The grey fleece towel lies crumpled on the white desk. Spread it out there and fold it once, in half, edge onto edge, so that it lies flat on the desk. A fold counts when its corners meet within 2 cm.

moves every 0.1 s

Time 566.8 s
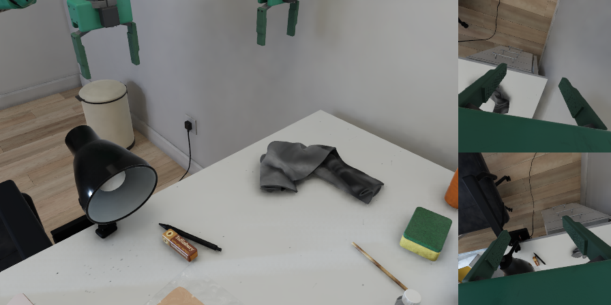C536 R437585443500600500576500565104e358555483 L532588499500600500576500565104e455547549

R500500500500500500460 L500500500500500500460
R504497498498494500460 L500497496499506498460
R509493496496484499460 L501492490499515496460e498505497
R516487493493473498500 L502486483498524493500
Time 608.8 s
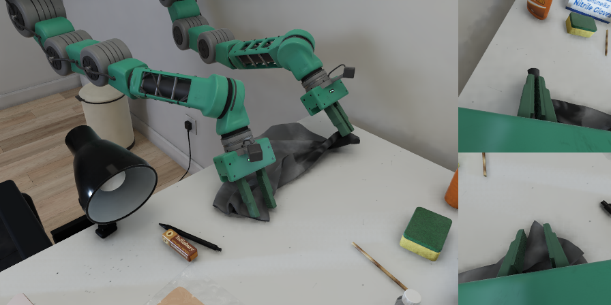C536 R519639384534581452418500442030e425594475 L574627437552567447429500430005e491610547

R500502501500500500490
R500501501500500500490
R500501500500500500490
R500500500500500500491
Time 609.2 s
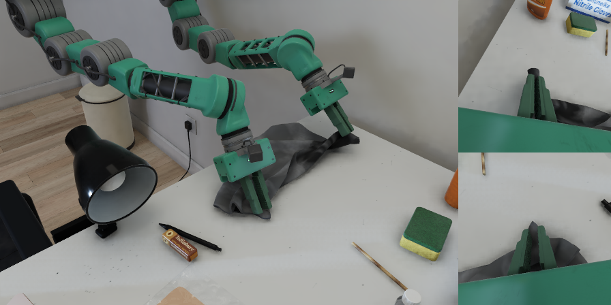C536 R519639384534581452419500442013e425594475 L574627437552567447429500430005e491610547

R500500500500500500493
hold
R500500500500500500495
hold
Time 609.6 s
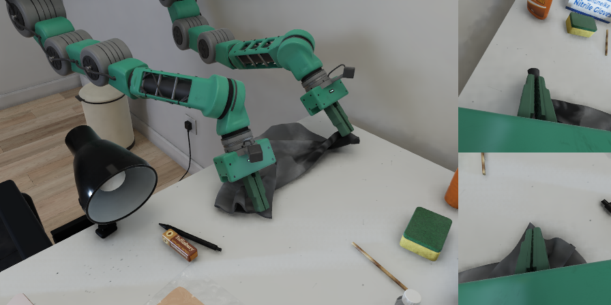C536 R519639384534581452419500442000e425594475 L574627437552567447429500430005e491610547

hold
hold
hold
hold
hold
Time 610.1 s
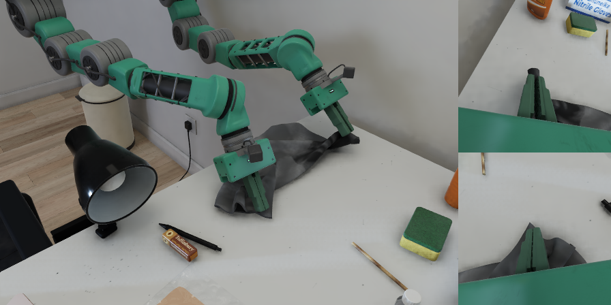C536 R519639384534581452418500442000e425594475 L574627437552567447429500430005e491610547

R501494501
R501489502500499500540
R503487504500498500540
R503493505501497501540
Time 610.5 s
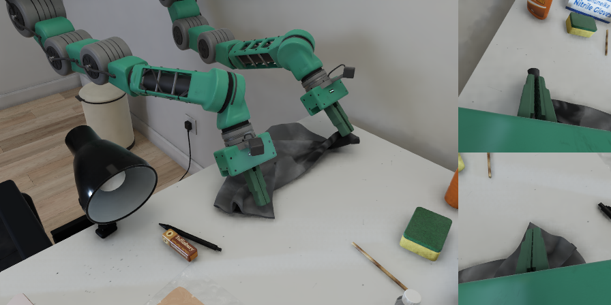C536 R520636385535581453419500441000e425593475 L574627437552567447429500430005e491610547

R505496506501496502540
R505498506500496502540
R506498506500496501540
R505499506500495501532
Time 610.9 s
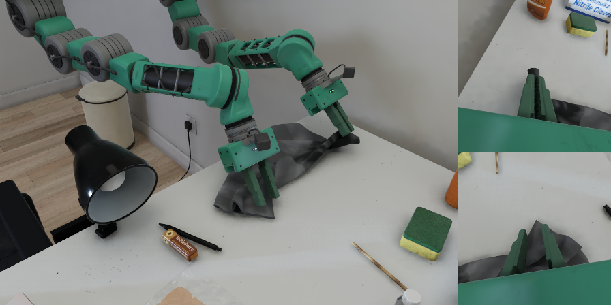C536 R522635387536582455423498436031e426591475 L574627437552567447429500430005e491610547

R505499506501495502500
R504501506501496502500
R504505504500497501500
R502511503
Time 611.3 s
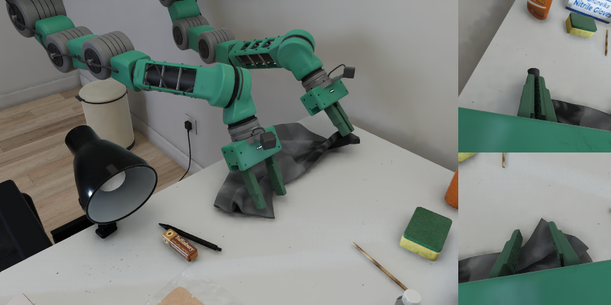C536 R523636389536583457427497432050e426590475 L574627437552567447429500430005e491610547

R500515501
R500514500
R500508499
hold
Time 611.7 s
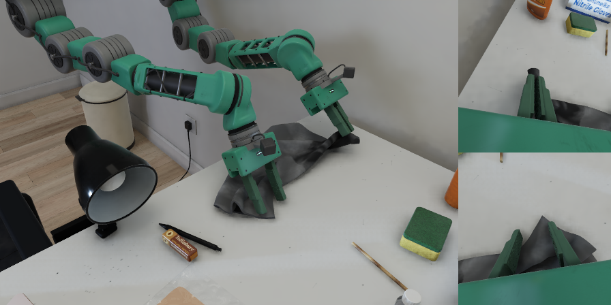C536 R523639389537582457427497432049e426592476 L574627437552567447429500430005e491610547

hold
hold
R499507501501500500490
hold
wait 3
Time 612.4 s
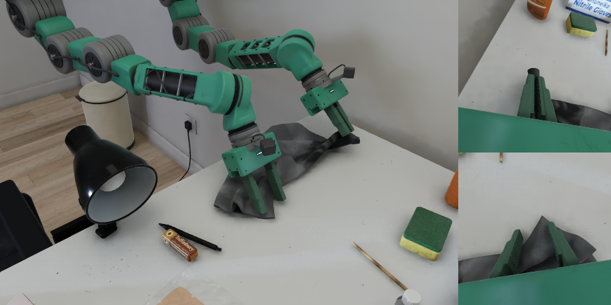C536 R523639389537582456427496432048e426592476 L574627437552567447429500430005e491610547

hold
hold
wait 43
R500506502501500501490
hold
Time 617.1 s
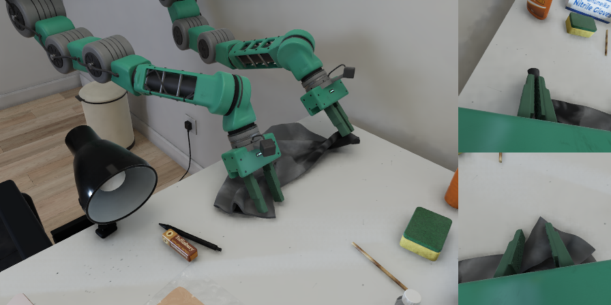C536 R523639389536582456427496432039e426592475 L574627437552567447429500430005e491610547

hold
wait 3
R500505502
hold
hold
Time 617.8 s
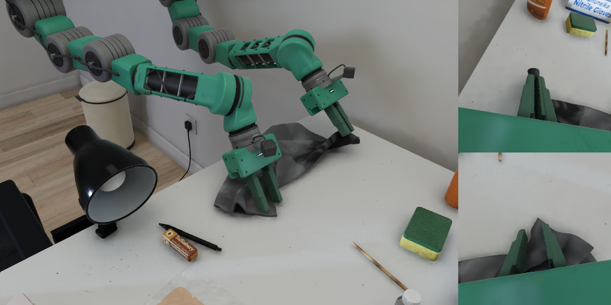C536 R524640389536582456427496432030e427591475 L574627437552567447429500430005e491610547

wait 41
R500505502501500500490
hold
hold
hold
hold
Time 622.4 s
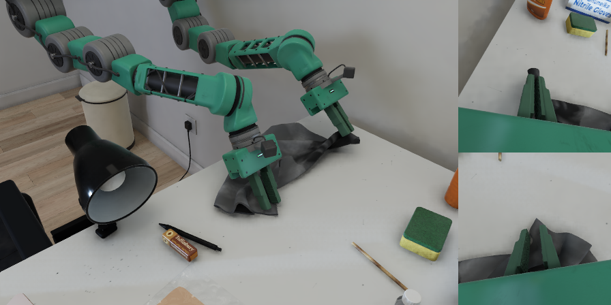C536 R524640389536582456427496432020e427592475 L574627437552567447429500430005e491610547

hold
R499504501501500500490
R500505501
hold
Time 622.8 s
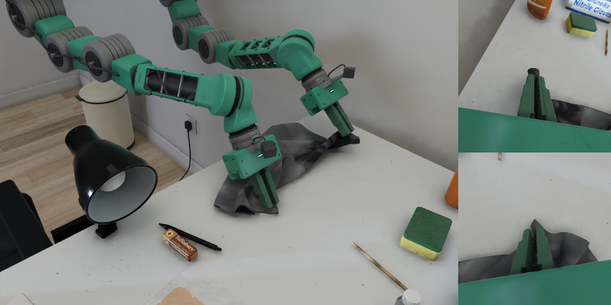C536 R524640389536583457427497432010e427591475 L574627437552567447429500430005e491610547

hold
hold
R499504501501500500495
R499504501501500500495
hold
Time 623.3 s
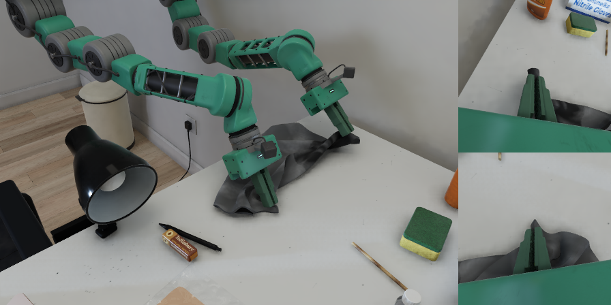C536 R524640389536583457427497432004e427591475 L574627437552567447429500430005e491610547

hold
hold
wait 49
R495491504499501499500 L496491504
R490477507497502497500 L493480508501500501500
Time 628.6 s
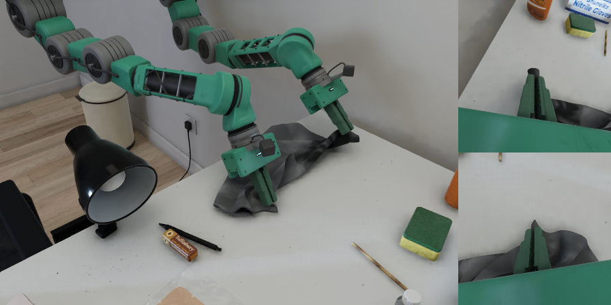C536 R523638390537582456426497433003e426593476 L574625437552567447429500430005e491610547

R485462511496503496500 L489469513
R482454511495504495500 L487465515501500501500
R482449511495504494500 L486462516501500501500
R481449512495504494500 L486460516
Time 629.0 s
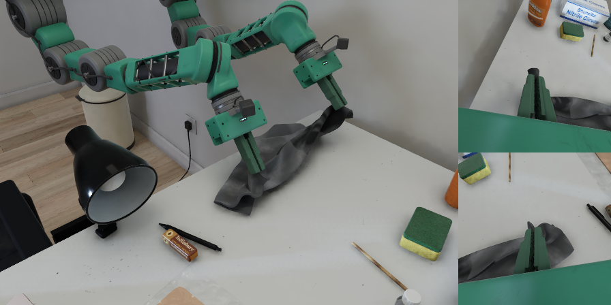C536 R516620395541576449423499436003e420601481 L568611444551568448429500430005e489608548

R480449512495504495500 L486461516501500501500
R479450513495504495500 L486462517
R476453515496503496500 L483464519
R471456518497502497500 L479466523
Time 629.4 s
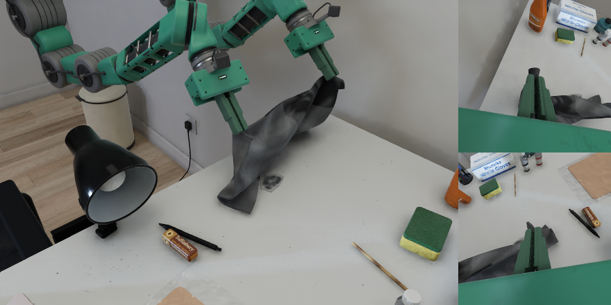C536 R507600400543569442420500440003e415604486 L562595451551568448429500430005e488605550

R467461520498501498500 L476469525500500499500
R465463522498501499500 L475470527499500499500
R464464523498501499500 L474470528499500499500
R464464523 L474470528499500499500
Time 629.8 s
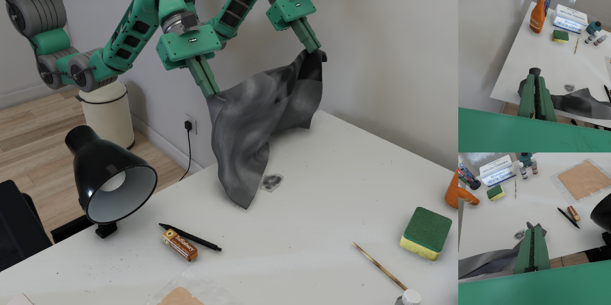C536 R493586410545566440420500441003e409606490 L552583462552567447429500430005e484605554

R464463522499500499500 L474470527499500498500
R465465521499500499500 L476472526
R468469518499500499500 L479475524499500499500
R474475515 L483479520499500499500
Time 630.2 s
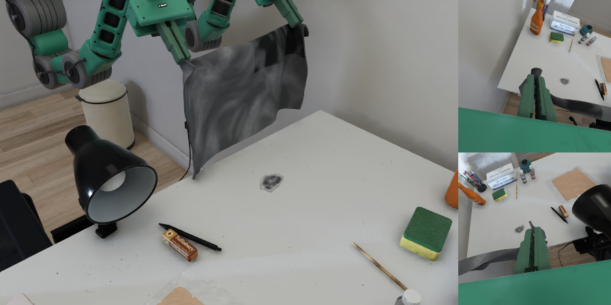C536 R480573418546564439420501440004e404605494 L543572472553564445428500430006e480605558

R485485508499501500500 L491489511
L497495504
hold
R499500498
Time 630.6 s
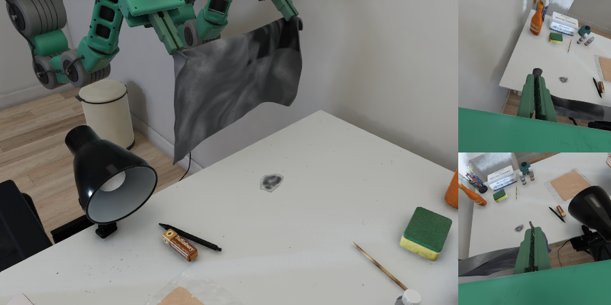C536 R478570420546564438420500441004e403604494 L541570474553564445428500430006e479604559

hold
hold
hold
hold
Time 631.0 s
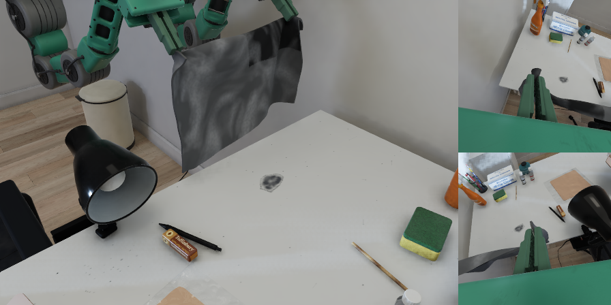C536 R478570420546564438420500441004e403605494 L541570474553564445428500430006e479604559

hold
hold
hold
hold
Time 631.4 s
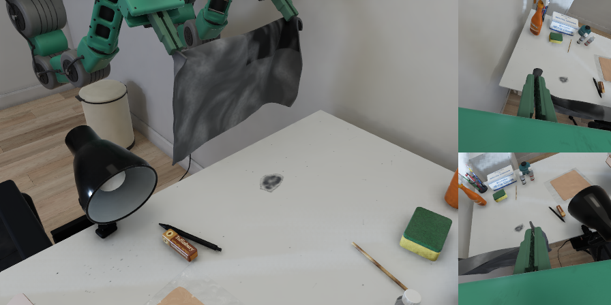C536 R478570420546564438420500441004e403604494 L541570474553564445428500430006e479604559

hold
hold
hold
hold
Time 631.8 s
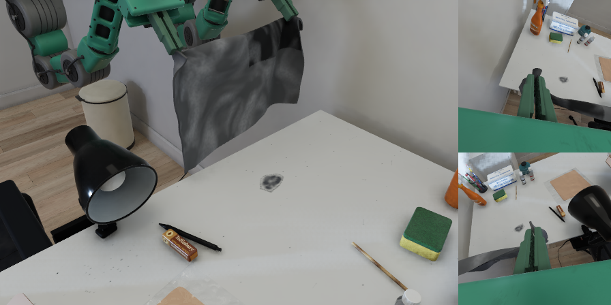C536 R478570420546564438420500441004e403604494 L541570474553564445428500430006e479604559

hold
R495510504500500501500 L496511506
R490522510501500501500 L491523511501499501500
R488537512502500502500 L490537513502499501500
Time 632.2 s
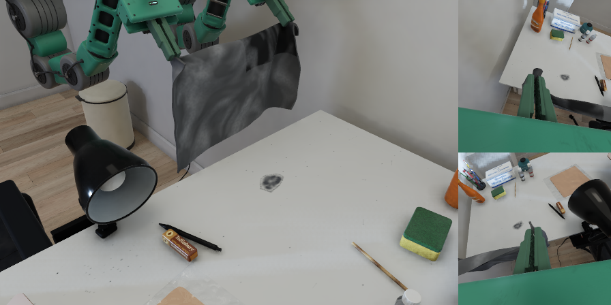C536 R475576423546565439420501440004e401608496 L538575477553565446429499430006e477608561

R492544508 L494544509502500501500
R503546495 L504547497
R513542483 L514543486
R523536471 L523537475
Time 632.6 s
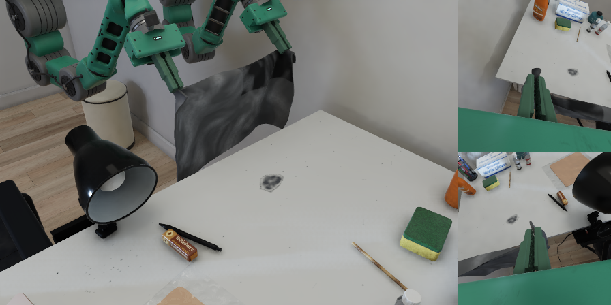C536 R476591422545566440420500440004e397618500 L539591476552566446429500430006e474618566

R529529465499500500500 L528529469499500499500
R533525461498500499500 L532526465499500498500
R534524460497500498500 L533525464498500497500
R533524460497500497500 L532526464498500497500
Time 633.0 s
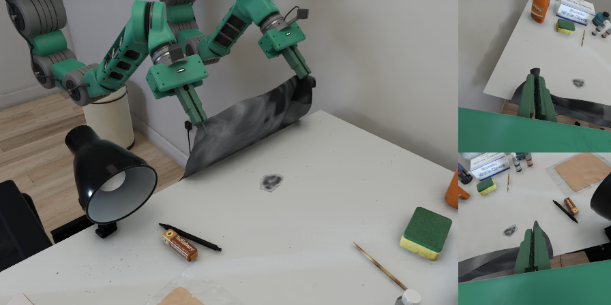C536 R490603406546564439420500440004e402619494 L552603461554564445429500430006e479619561

R532525460496501497500 L532526465497500497500
R532525460496501497500 L532525465496500497500
R533525460496500497500 L532525466496500496500
R532524462496500497500 L531525466496500496500
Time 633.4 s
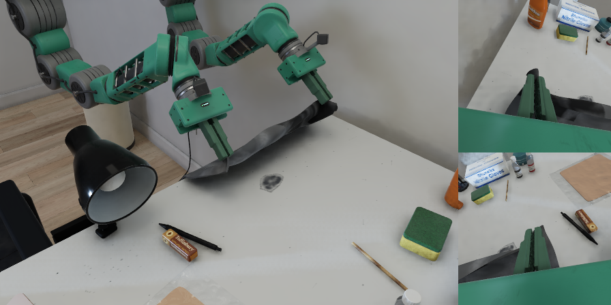C536 R503613390548560436420500441004e408617487 L564613447556560443429500430006e483619555

R530524464495500497500 L530526467496500496500
R527524467494500496500 L527525470496500495500
R524523470494500496500 L525524473495500495500
R522523472495500496500 L523524475495500495500
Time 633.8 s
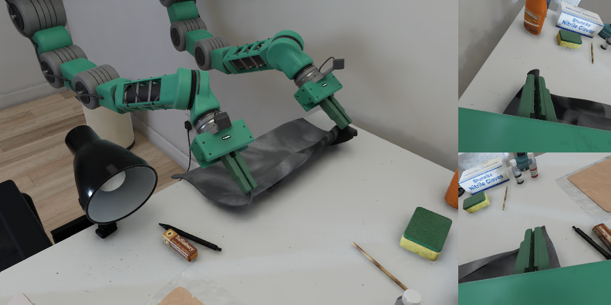C536 R514623378550554432420500441003e413614482 L574622435559554440429500430005e487617550

R522522473495500496500 L523524476495500495500
R519519475495500496500 L520520479496500496500
R515515480496500497537 L516516483497500497535
R508509488497500498500 L509510491498500498500
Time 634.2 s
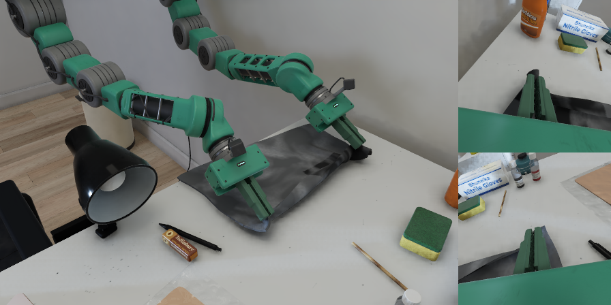C536 R521630369552548430420500440003e417610477 L581629427562548438429500430005e491615545

L504506497
L501502501499500499500
hold
hold
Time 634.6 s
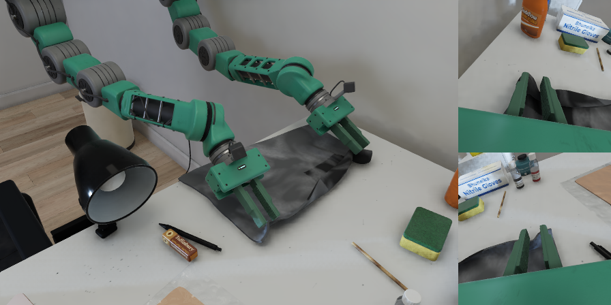C536 R521630369553547429420500440022e418610477 L581630427562547437429500430023e491615545

hold
hold
hold
hold
R499499501 L500499500
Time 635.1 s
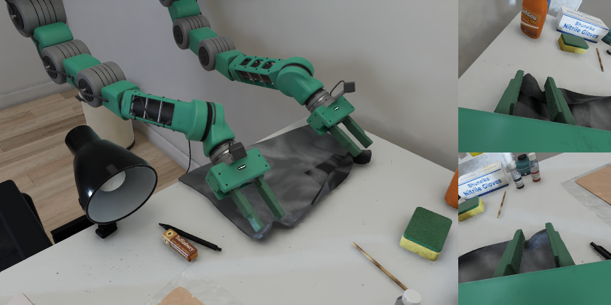C536 R521630369553547429420500440041e418610477 L581630427562547437429500430040e491615545

R495490503501499501500 L501490502501502501500
R490480507503497502500 L501480506503503502500
R484472513503495502500 L498472512503504503500
R479474519503495502500 L493473516503505503500
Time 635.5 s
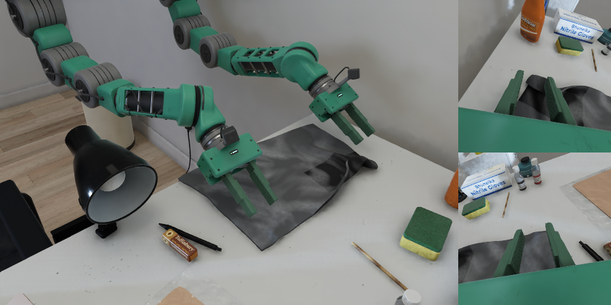C536 R517622372555550433422500437041e415611478 L581622430558550436426500433040e492613546

R473482526 L484482524501504501500
R470491532500498500500 L477492531499502499500
R467501536498499499500 L470501536498500498500
R466503538497500498500 L467502538498500498500
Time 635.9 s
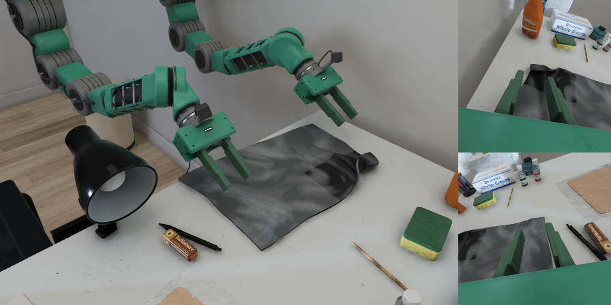C536 R506618383557549434424500435041e406622486 L573618441557549434424500435040e487622555

R467504538497500497500 L466504538497500498500
R467503539497500497500 L467503538497500497500
R467504539497500498500 L467504538497500497500
R467504538497500498500 L467503537497500497500
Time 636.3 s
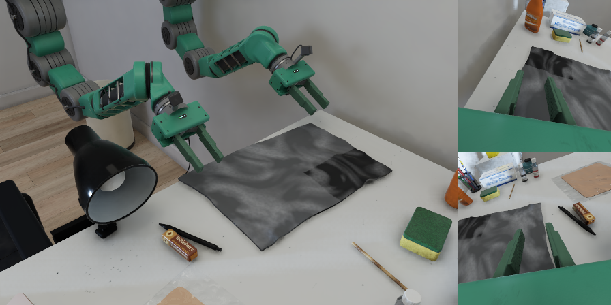C536 R491620401558544432424500435041e393634499 L558620458558544432424500435040e476634569

R471503533497500498500 L471503533497500498500
R477503526498500498500 L477502526498500498500
R487501514 L488501515
hold
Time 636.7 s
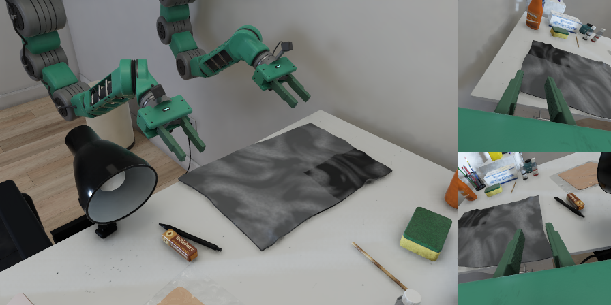C536 R483621410559541431424500435041e383640508 L550621468559541430424500435040e468640581

R501499499 L501500499
hold
hold
hold
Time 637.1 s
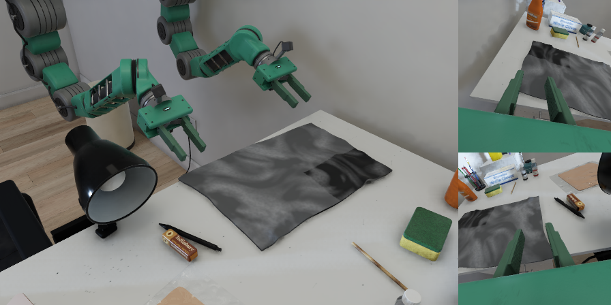C536 R484621410559541431424500435041e383640508 L550621467559541431424500435040e468640581

hold
R500500500 L500500500
hold
R499501501 L499501500
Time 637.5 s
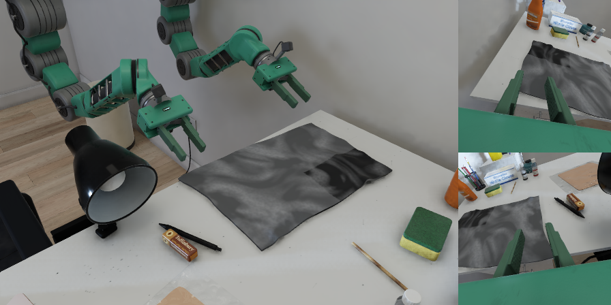C536 R484621410559541431424500435041e383640508 L550621467559541431424500435040e468640581

hold
hold
hold
R500508503496500497500 L503508498496500497500
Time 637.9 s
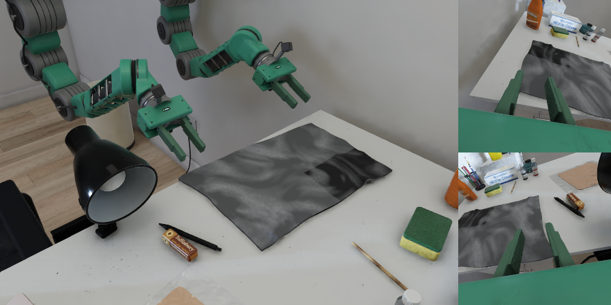C536 R483621410559540430424500435041e383640509 L550621467559540430424500435040e468640581

R499516507492500493500 L505516497492500494500
R498527511491500491500 L506526497490500492500
R498527512490500491500 L506527497490500491500
R500526507492500493500 L505528495492500493500
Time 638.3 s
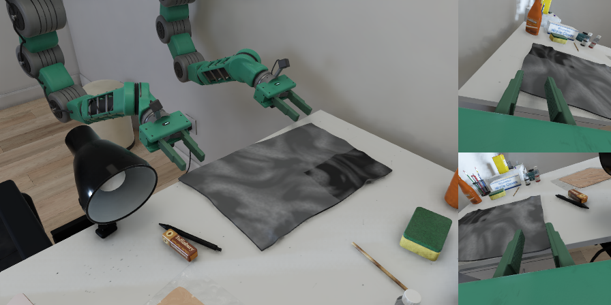C536 R483631414563525426424500435041e375646516 L553631466563525426424500435040e465645586

R501523503495500496500 L504523495495500496500
R501519500498500498500 L503518497497500498500
R501516499 L502514498
L501509500
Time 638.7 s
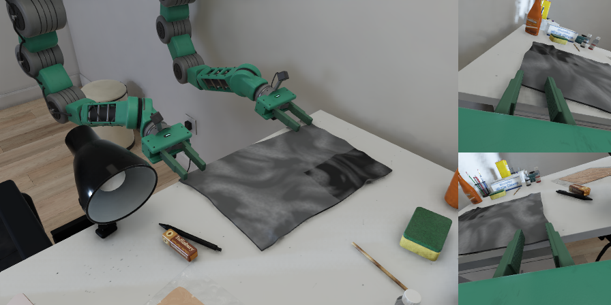C536 R483636414564520425424500435040e372648519 L554636464564519425424500435040e463647588

R500508500501500500503
R500508500501500501503
R500508500501500501490 L500508501502500501490
R500508500501500501490 L500508501502500501490
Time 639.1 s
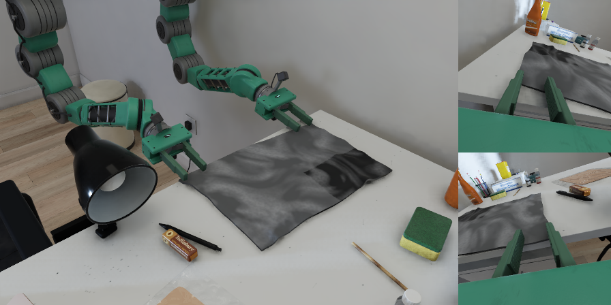C536 R483636414564519425424500435042e372648519 L554636464563519425424500435040e463647588

R499508501502500501490 L500508501502500501490
R499508501502500502490
R499507501502500502490 L499507501501499501490
R499507501501500501490 L499507502501499501490
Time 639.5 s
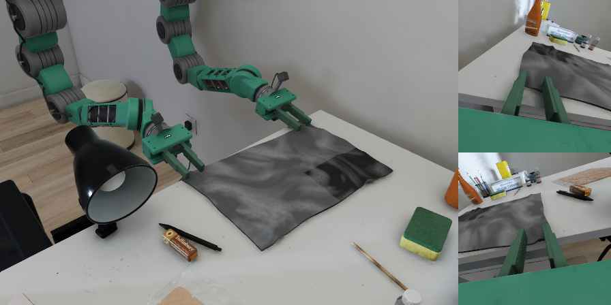C536 R484636414564519426424500435031e372648519 L554636464564519425424500435028e463647588

R498507501501500501490 L499507502502500501490
R498507501502500501490 L500507502502500501490
R498507501502500502490 L500507503502500501490
R498507502502500501490 L499507503501500501492
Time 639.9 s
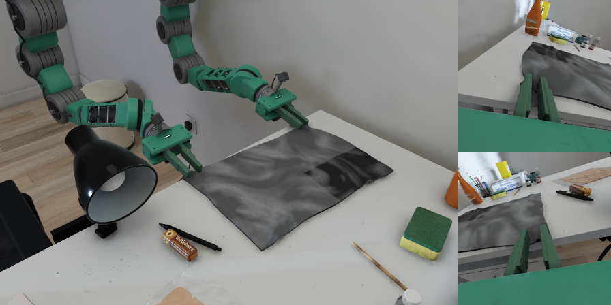C536 R484636414564519426424500435021e372648519 L554636464564519425424500435012e463647588

R499507502501500501490 L498507503501500501494
R499507502501501501490
R499507502501501502491
R498507502502500501494
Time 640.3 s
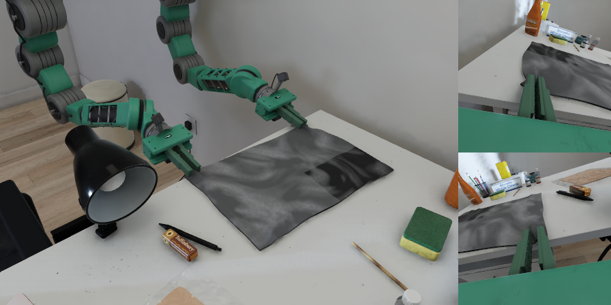C536 R484636414564519425424500435012e372648519 L554636464564519425424500435005e463647588

R498507502502500501494
R498507502501500501494
hold
R498507502501500501495
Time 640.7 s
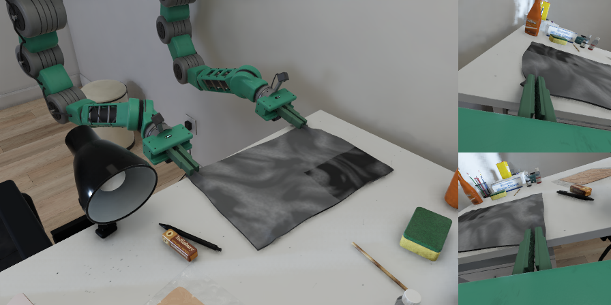C536 R484636414564519425424500435005e372648519 L554636464564519425424500435005e463647588

hold
hold
hold
R497507501502500502490
hold
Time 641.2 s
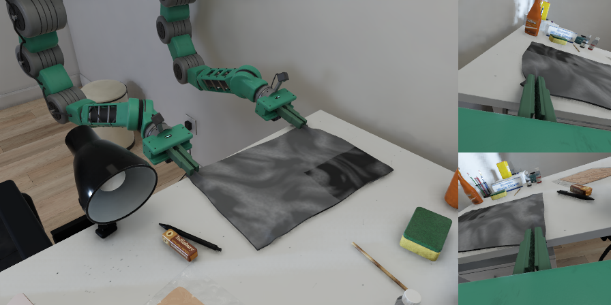C536 R484636414564519426424500435004e372648519 L554636464563519425424500435005e463647588

hold
hold
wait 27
R496505502 L495505507
R494503504 L491503512
